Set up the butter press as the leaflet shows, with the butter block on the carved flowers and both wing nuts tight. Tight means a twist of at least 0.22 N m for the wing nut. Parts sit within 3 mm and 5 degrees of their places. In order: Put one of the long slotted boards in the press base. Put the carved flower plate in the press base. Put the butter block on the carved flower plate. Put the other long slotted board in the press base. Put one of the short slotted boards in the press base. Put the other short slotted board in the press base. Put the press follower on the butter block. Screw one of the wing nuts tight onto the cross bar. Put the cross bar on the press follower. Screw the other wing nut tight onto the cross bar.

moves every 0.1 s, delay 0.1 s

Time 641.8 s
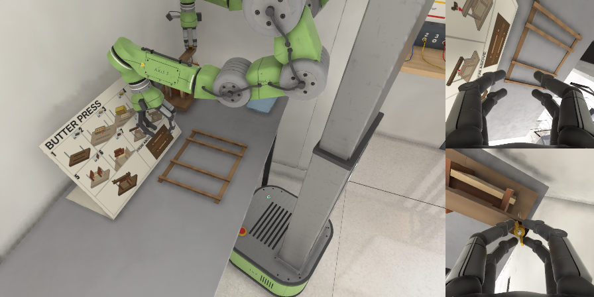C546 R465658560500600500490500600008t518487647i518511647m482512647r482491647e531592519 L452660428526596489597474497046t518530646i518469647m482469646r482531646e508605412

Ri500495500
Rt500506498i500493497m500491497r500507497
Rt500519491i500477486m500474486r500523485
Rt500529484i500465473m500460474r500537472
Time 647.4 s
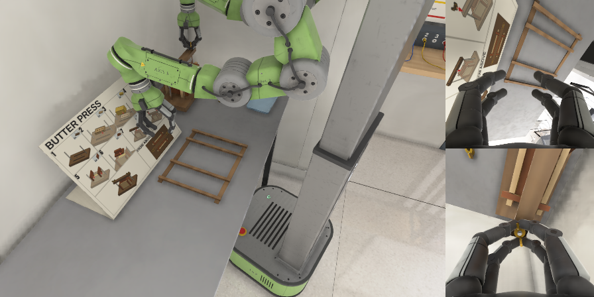C546 R464659560500600500400500503000t518491645i518504645m482509645r482496645e530604519 L452660428526596489597474497046t518530646i518469647m482469646r482531646e508605412

R501498499500544500500
R501498500500554500500
R501499500500551500500
R501498500500533501500
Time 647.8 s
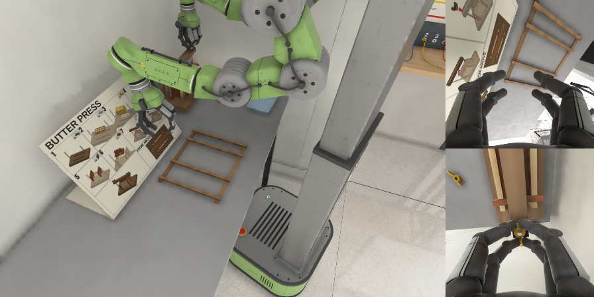C546 R465659560500600500419500559000t518491645i518504645m482509645r482496645e530604519 L452660428526596489597474497046t518530646i518469647m482469646r482531646e508605412

hold
R501498500501502500500
hold
R501498500500500500500
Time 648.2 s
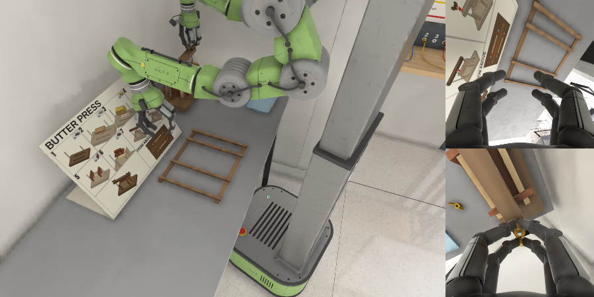C546 R465659560500600500433500574000t518491645i518504645m482509645r482496645e530605519 L452660428526596489597474497046t518530646i518469647m482469646r482531646e508605412

Rt501522488i500470480m500467479r500531479
Rt500508497i500489495m500487495r500512495
Rt500499500i500501500m500501500r500500501
Rt500499500r500499500
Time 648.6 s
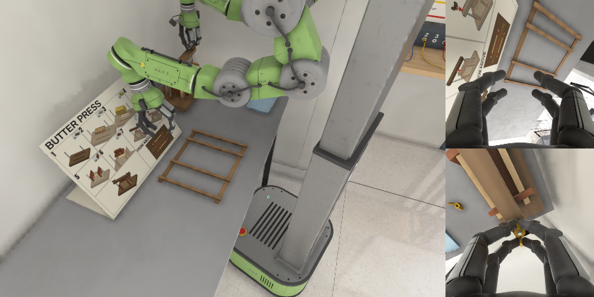C546 R465658560500600500432500574000t518490646i518505645m482510646r482495646e530604519 L452660428526596489597474497046t518530646i518469647m482469646r482531646e508605412

Rt500499499i500501499m500501499r500499499
Rt500499499i500501499m500501499r500499498
Rt500495500i500507500m500505500r500494499
Rt500489501i500513501m500510501r500485500
